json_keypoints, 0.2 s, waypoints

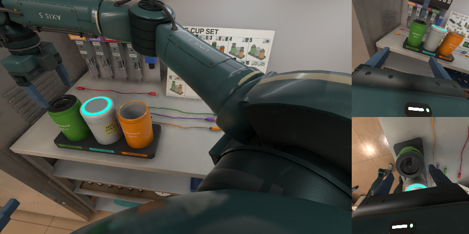R 591 -104 201, 0 0 -100, 56 -83 0, 92. L 434 129 127, 66 -73 -18, -74 -67 1, 105. Base. Head -48 46. Camera 85 -59 482, 47 -52 -72, -74 -67 0
{"right": {"points": [591.2, -103.3, 321.0, 560.1, -56.9, 200.9, 622.6, -150.3, 201.2]}, "left": {"points": [355.3, 217.2, 148.5, 388.0, 87.5, 127.7, 480.9, 171.4, 127.1]}, "base": [0.0, 0.0, 0.000], "head": [-0.832, 0.798]}

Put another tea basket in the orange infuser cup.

{"right": {"points": [589.8, -104.2, 321.6, 558.9, -57.8, 201.4, 621.4, -151.1, 201.8]}, "left": {"points": [354.3, 216.4, 149.0, 387.1, 86.7, 128.1, 479.9, 170.6, 127.7]}, "base": [-18.8, -13.0, 0.000], "head": [-0.831, 0.798]}
